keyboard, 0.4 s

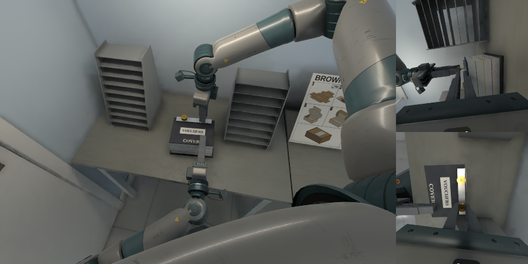R 22 579 467, 0 100 0, 27 0 96, 22. L 19 601 367, 9 -1 100, 0 100 1, 10. Base. Camera 711, 0 83 56, 100 0 0

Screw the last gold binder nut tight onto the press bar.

R> f6 x22
